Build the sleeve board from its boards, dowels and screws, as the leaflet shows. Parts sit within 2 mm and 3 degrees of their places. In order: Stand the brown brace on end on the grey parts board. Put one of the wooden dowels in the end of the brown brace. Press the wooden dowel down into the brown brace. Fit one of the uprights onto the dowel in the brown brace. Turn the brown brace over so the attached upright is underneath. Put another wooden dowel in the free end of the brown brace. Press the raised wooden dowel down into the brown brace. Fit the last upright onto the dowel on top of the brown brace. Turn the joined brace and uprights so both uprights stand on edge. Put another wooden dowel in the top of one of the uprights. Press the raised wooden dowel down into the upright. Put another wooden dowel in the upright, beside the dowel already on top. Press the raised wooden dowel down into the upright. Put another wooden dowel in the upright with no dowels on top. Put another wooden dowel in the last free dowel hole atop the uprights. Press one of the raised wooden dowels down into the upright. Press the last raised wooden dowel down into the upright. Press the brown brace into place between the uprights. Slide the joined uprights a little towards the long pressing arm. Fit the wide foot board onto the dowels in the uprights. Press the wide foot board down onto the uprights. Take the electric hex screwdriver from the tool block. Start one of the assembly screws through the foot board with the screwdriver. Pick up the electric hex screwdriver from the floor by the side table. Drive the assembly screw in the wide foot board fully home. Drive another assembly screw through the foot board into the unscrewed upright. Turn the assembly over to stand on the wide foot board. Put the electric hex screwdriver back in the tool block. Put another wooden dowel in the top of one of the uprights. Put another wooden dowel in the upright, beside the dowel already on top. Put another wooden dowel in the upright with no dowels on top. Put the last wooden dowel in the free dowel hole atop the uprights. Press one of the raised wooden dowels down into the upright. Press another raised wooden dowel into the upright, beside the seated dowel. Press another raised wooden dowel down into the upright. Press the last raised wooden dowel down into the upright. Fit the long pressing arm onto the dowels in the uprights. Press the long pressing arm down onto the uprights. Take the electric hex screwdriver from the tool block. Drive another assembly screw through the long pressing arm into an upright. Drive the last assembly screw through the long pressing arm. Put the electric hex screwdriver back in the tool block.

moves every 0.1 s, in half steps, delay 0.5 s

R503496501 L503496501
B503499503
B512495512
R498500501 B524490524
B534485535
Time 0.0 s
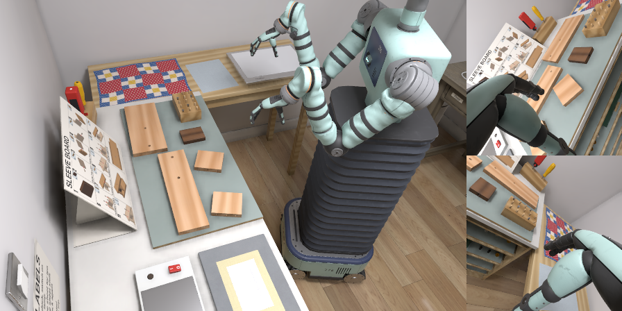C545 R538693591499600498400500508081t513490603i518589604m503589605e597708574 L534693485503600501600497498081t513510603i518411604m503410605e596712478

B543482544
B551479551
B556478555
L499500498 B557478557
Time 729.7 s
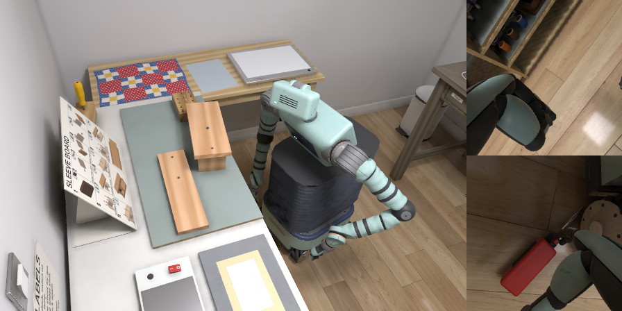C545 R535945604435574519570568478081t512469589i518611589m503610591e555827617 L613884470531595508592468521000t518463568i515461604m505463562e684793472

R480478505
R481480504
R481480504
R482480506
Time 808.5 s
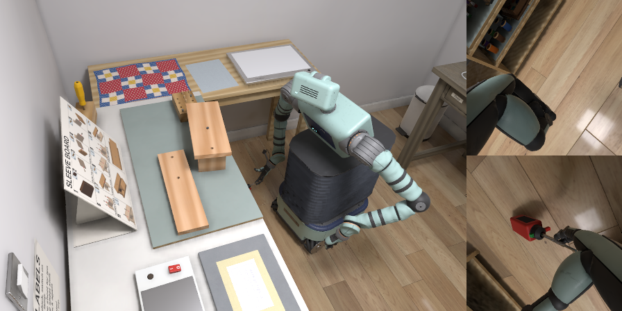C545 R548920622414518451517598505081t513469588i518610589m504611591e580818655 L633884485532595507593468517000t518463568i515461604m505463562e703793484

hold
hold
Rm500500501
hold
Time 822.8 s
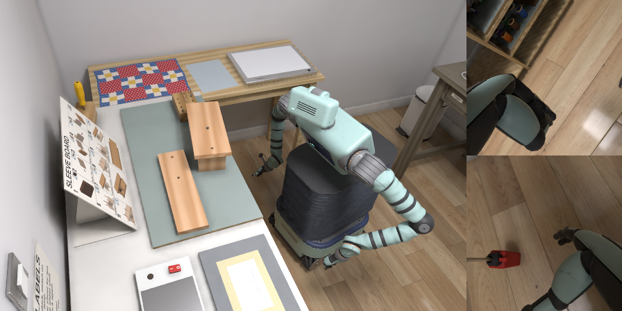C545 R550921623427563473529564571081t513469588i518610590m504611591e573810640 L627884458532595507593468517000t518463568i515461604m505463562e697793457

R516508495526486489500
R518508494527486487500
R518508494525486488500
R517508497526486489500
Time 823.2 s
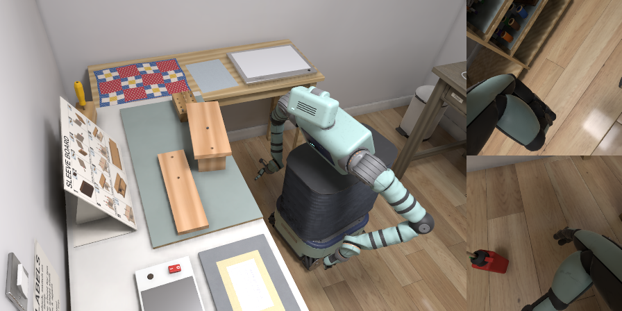C545 R554924623435573478526548584081t513469588i518610590m504611591e573813636 L627884458532595507593468517000t518463568i515461604m505463562e697793457

R516508495526486489500
R513506495520488491500
R511506496517490493500
R508504498511494496500
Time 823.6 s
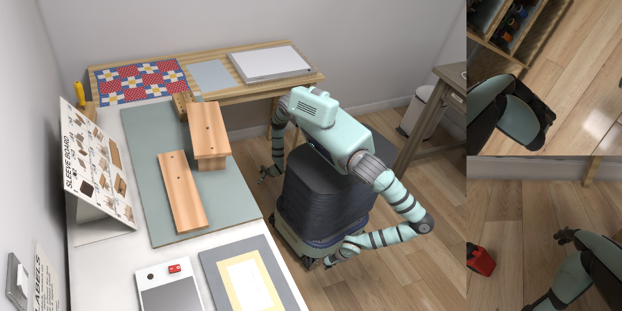C545 R558927622445582487519527594081t513469588i518610590m504611591e574817631 L627884458532595507593468517000t518463568i515461604m505463562e697793457

R504500500505498497500
R503498501503498498500
R500498500
hold
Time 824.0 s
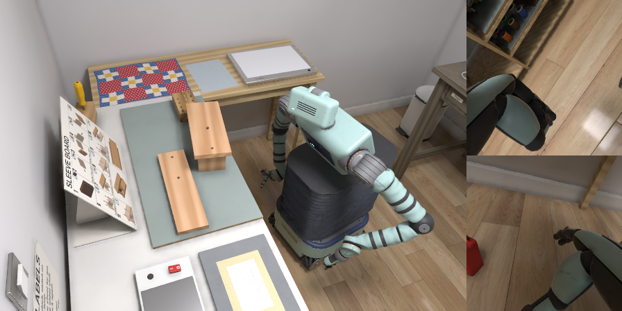C545 R562929622452588497510509599081t513469588i518610590m504611591e576821624 L627884458532595507593468517000t518463568i515461604m505463562e697793457

hold
hold
Rt500501503i500497503m500499501
Rt502506507i501491508m500494505
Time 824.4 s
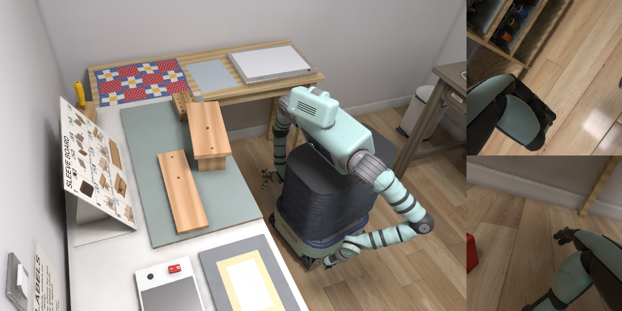C545 R563929622454589500508504600081t513469588i518610590m504611591e576822623 L627884458532595507593468517000t518463568i515461604m505463562e697793457

Rt502513511i502484512m501487510
Rt502517511i502483511m501482512
Rt499515508i501486507m501484509
Rm501490505
hold
Rt499502501
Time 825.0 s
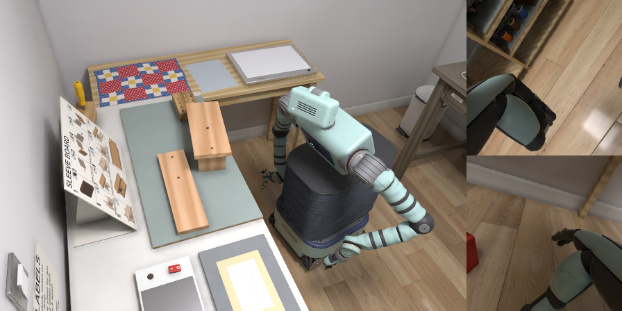C545 R563929622454589500508504600081t514474595i519603597m504606596e576822623 L627884458532595507593468517000t518463568i515461604m505463562e697793457

hold
B504496500
B513488500
B524478499
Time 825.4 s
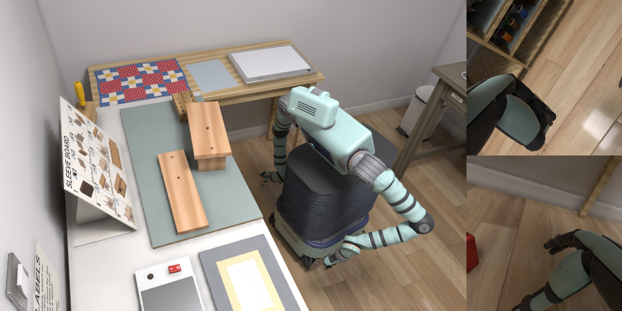C545 R563929622454589500508504600081t513489603i520589604m505590605e576822623 L627884458532595507593468517000t518463568i515461604m505463562e697793457

B533469499
B538464499
B539463499
B536466499
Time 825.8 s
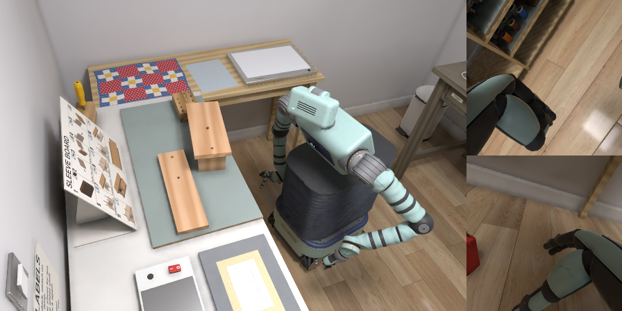C545 R560929623453588500508504600081t513489603i520589604m505590605e572822624 L624884459531595507593468517000t518463568i515461604m505463562e693793458

B529473499
B519482499
B508492499
hold
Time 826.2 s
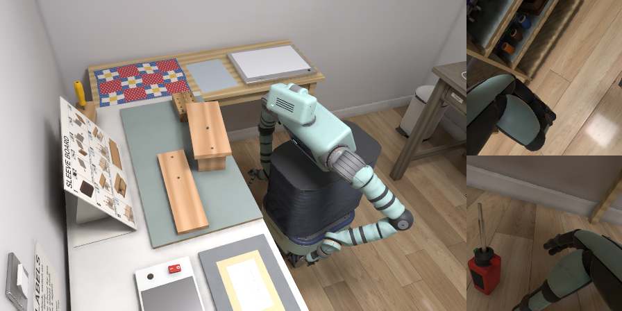C545 R538930627454589500508504600081t513489603i520589604m505590605e551822628 L601884463532595507593467517000t518463568i515461604m505463562e672793462

hold
hold
hold
hold
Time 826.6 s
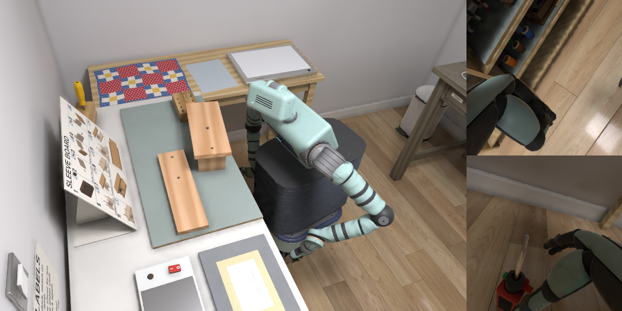C545 R526930630454589500509504600081t513489603i520589604m505590605e539822631 L589884466532595506593467516000t518463568i515461604m505463562e659793465

hold
Rt500503501i500493502m500497500
R500500500t500508501i500487501m500491500
R498502501t500512501i500484501m500488500
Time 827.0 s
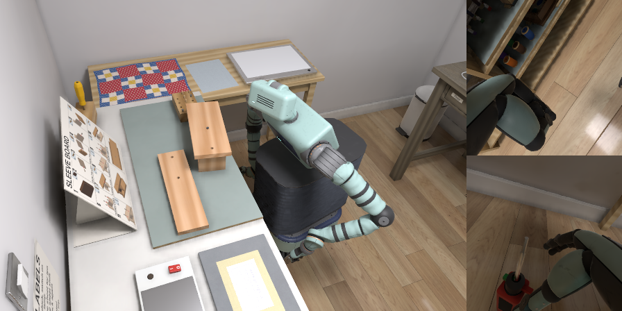C545 R526929630454589500509504600081t513489603i520589604m505590605e540822631 L589884466532595506593467516000t518463568i515461604m505463562e659793464

R497504499t500512500m500488500
R495508499t500510500m500493500
R494508497t500505500m500495500
R494506497t500504500i500498500m500498500
R494506497t500512500i500494500m500494500
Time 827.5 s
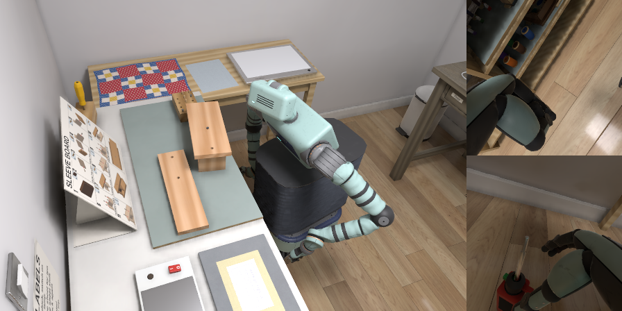C545 R526930630454589500509504600071t513496605i520577605m505582605e540822630 L589884466532595506593468516000t518463568i515461604m505463562e659793464

R493506500t500501500i500499500m500499500
R495506499498500501500i500501500m500499500
R496506500i500503500
R495506499
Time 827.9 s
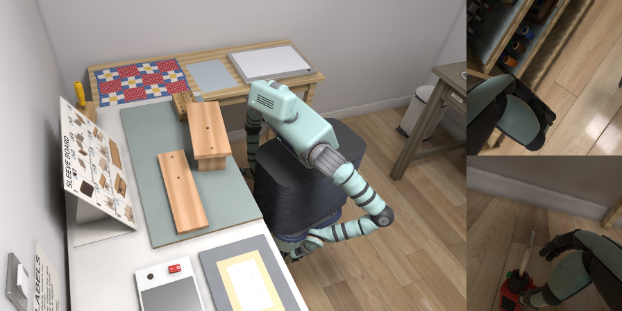C545 R525932630454589500508504600055t513506604i520572605m505574605e539823628 L589884466532595506593468516000t518463568i515461604m505463562e659793464

R493506500
R493508500
R495508499
R496506498
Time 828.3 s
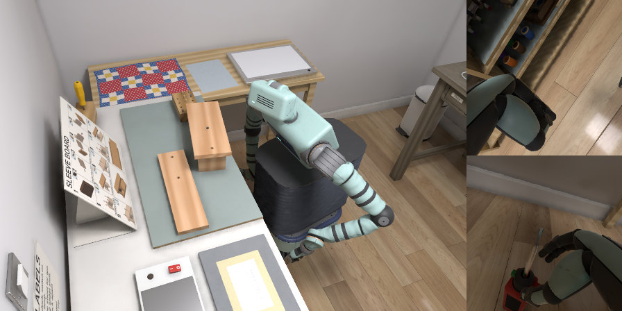C545 R523934629453589500508505600052t513507605i520571605m505572605e538824625 L589884466532595506593468516000t518463568i515461604m505463562e659793464

R495508499
R496508500
R497508499
R495506499
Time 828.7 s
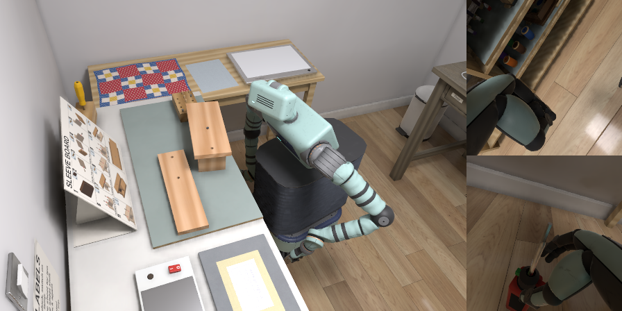C545 R522936629453589499508505600053t513507605i520572605m505572605e537826622 L589884466532595506593468516000t518463568i515461604m505463562e659793464

R496506500
R498508501
R496508500
hold
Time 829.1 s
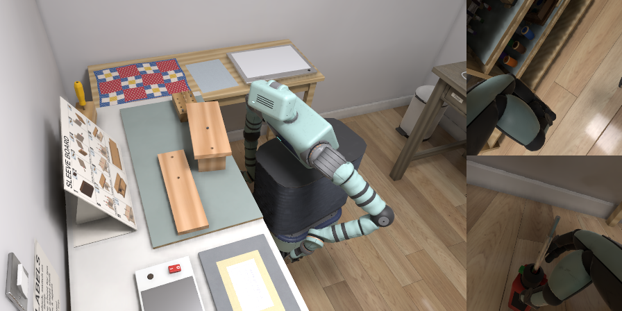C545 R521938629453589500508505600053t513507605i520572605m505572605e537827617 L589884466532595506593468516000t518463568i515461604m505463562e659793464

R498500501
hold
hold
hold
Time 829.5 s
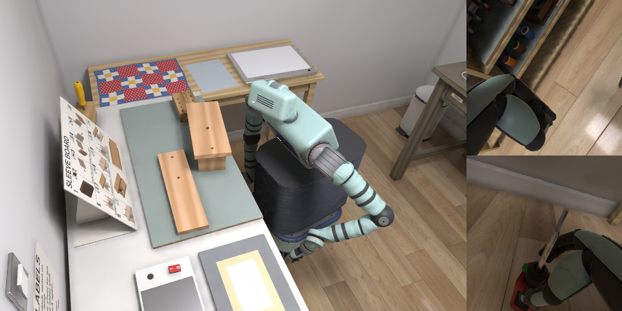C545 R520940629453588499508505600053t513507605i520572605m505572605e537828612 L589884466532595506593468516000t518463568i515461604m505463562e659793464

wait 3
Rt500504500i500496500m500497500
Rt500505500i500495500m500495500
Rt500505500i500495500m500495500
Rt500505500i500495500m500495500
